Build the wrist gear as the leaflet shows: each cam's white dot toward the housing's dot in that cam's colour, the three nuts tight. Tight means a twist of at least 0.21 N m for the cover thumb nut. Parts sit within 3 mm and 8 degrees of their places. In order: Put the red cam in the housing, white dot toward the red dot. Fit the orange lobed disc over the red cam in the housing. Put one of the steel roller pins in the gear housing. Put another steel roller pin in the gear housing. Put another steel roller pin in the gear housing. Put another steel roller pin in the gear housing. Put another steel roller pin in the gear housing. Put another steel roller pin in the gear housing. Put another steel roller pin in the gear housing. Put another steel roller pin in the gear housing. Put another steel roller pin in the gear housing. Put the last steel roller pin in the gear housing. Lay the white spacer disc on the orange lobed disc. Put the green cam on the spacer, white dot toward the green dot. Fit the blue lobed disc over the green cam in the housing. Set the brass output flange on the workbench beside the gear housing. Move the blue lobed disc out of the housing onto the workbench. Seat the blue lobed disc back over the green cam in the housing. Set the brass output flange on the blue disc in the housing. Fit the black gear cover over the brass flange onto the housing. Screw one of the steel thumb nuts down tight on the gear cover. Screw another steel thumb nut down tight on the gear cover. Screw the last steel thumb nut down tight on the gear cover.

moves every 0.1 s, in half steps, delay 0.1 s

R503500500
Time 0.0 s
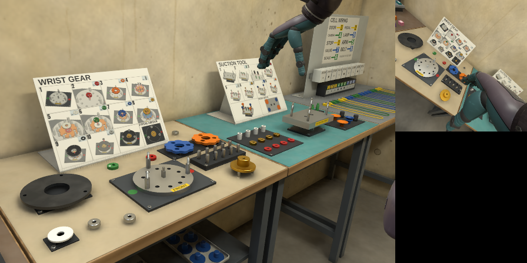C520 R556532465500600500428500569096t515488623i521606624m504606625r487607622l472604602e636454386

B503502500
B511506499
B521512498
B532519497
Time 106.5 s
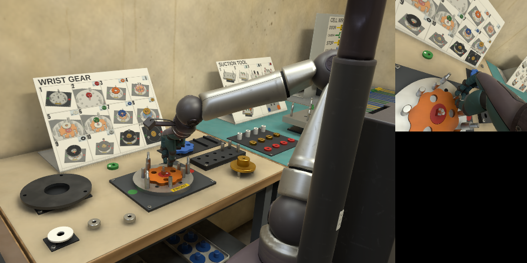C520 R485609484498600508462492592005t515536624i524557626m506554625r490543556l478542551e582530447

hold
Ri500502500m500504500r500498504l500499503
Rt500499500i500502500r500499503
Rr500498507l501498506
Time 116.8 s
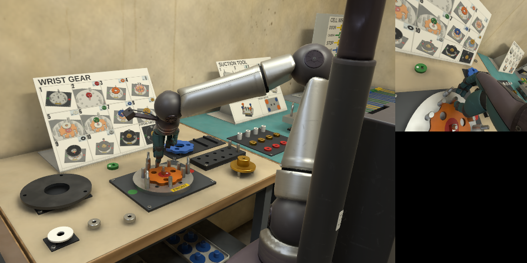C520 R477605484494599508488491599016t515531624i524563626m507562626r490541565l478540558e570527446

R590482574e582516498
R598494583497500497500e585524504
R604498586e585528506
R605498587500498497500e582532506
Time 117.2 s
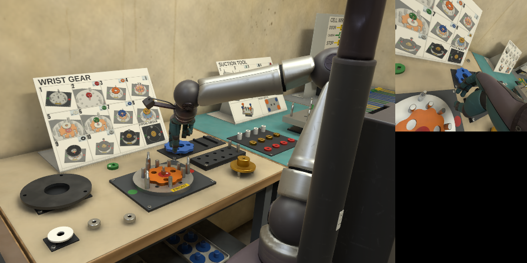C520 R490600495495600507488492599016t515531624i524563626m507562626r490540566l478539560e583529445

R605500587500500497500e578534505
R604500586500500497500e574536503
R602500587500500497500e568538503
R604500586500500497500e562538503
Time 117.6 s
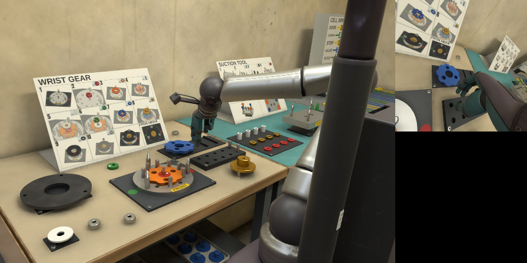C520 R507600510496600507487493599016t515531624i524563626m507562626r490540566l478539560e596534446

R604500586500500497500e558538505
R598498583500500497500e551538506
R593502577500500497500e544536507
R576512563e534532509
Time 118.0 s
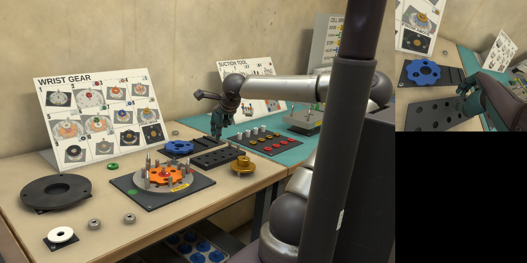C520 R524600525498600506487493599016t515531624i524563626m507562626r490540566l478539560e606541447

R558520547500500497500e525526509
R535518527
hold
hold
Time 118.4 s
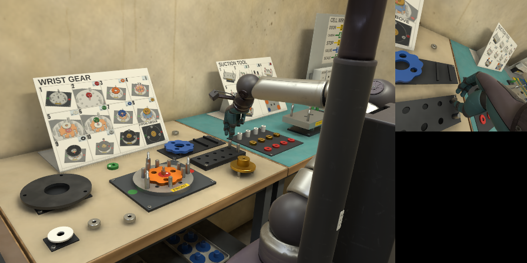C520 R535603534499600506487494599016t515531624i524563626m507562626r490540566l478539560e611546448

R501500499
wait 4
R497498497
hold
hold
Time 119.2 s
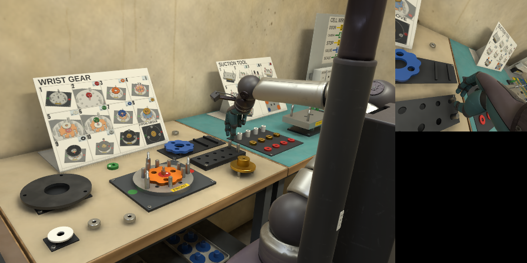C520 R536603534499600506487494599016t515531624i524563626m507562626r490540566l478539560e611546448

hold
hold
R500516500
R500532500
R499538499
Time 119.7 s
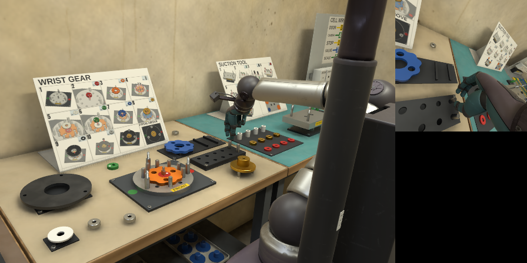C520 R535605534499600506487494599016t515531624i524563626m507562626r490540566l478539560e611546449

R499532499
hold
hold
R500502497
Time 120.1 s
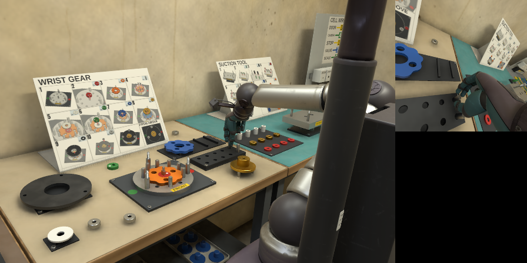C520 R535610534499600506487494599016t515531624i524563626m507562626r490540566l478539560e611546450

hold
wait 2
Rt500505500i500494500m500494500
hold
Rt500505500i500494500m500494500
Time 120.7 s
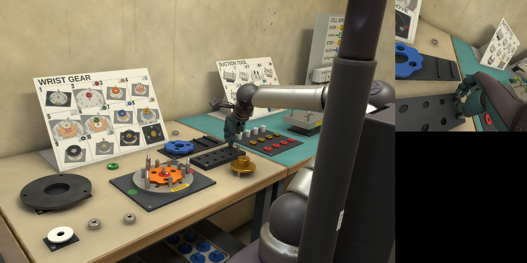C520 R535610534499600506487494599012t515533625i524560626m507560626r490540566l478539560e611546450

Rt500505500i499494500m500494500
Rt500501500i499494500m500494500
Rt500503499i499498499m500498499
Rt501508497i499497498m499497497r500500499l501500499
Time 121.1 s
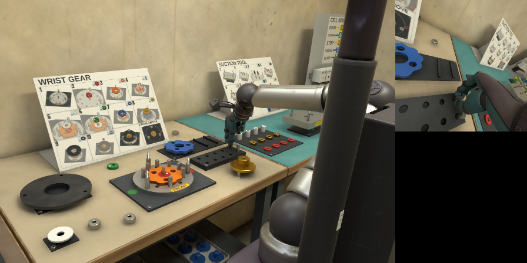C520 R535610534499600506487494599005t515534625i524554626m507554627r490540566l478539560e611546450

Rt502514495i499497498m499496497r500500497l501500497
Rt501515495i499495498m499495497
Rt501513496i499493498r500500497
Ri498492497m500494497r500500497l501500498
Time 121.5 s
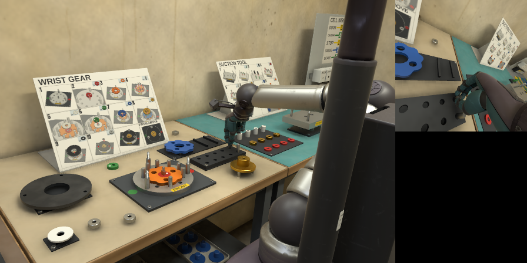C520 R535610534499600506487494599002t515538624i524556626m506555625r490540564l479540557e611546450

Rt501510497l501500498
Rr500500497l500500498
Rt501511496m500495498r500500497l500500498
R500496500
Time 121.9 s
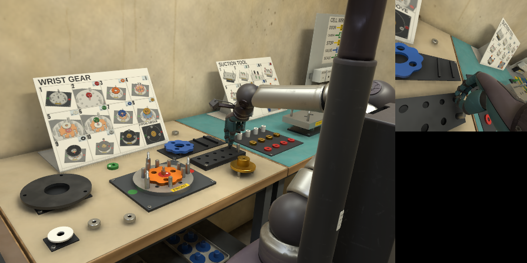C520 R535610534499600506487494599002t515538624i524556626m506554625r490540560l479540555e611546450

R500480500r500501497l500501498
R499458499e503496494
R496428493e500490489
R490410484r499501499l500501499e496484482
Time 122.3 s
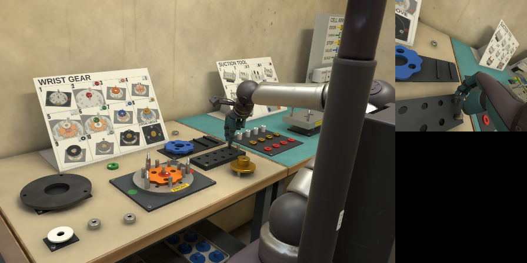C520 R535606534499600506487494599002t515538624i524556626m506554625r491541557l479541552e611546449

R475412460e486472472
R454426433e481464466
R436454409r500501499l500501499e475460463
R426476396e471460464
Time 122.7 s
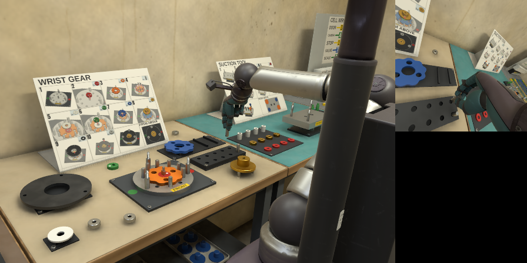C520 R530593528499600506487494599002t515538624i524556626m506554625r490542557l478541552e609542445

R422492389e466462466
R420498388e462464470
R419500386e461466474
R420500388
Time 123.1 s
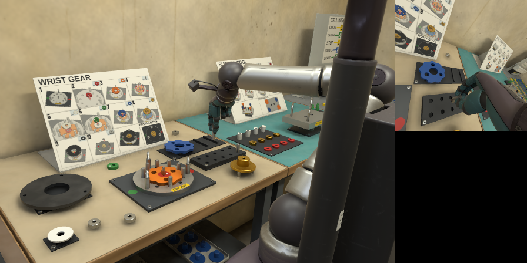C520 R517591510499600507487493599002t515538624i524556626m506554625r490542556l478542551e604536439

R419498386
R420498388
R420500388
R422500386
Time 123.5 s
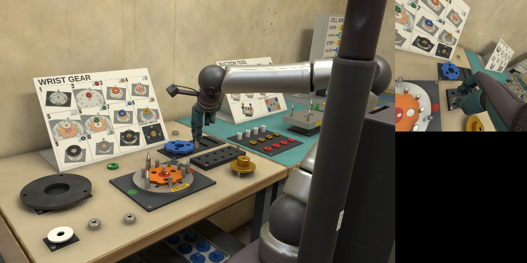C520 R504591491499600506487494599002t515538624i524556626m506554625r490542556l478542551e596530435

R422500386
R422498386
R420498388
R422504392
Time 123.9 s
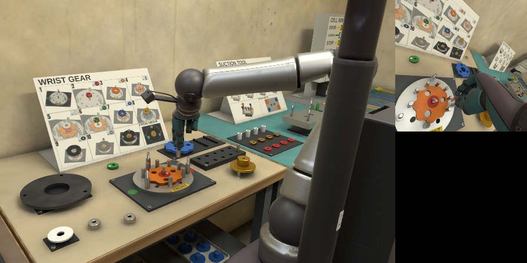C520 R491591472499600506487494599002t515538624i524556626m506554625r490542556l478542551e585524431

R436526409
R451548430
R472562457
R486562477
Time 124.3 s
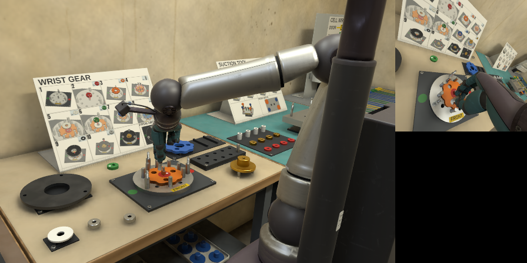C520 R480596457500600506487494599002t515538624i524556626m506554625r490542556l478542551e572520422

R497542491t500511497m500496499r500501500
R501522499
hold
hold
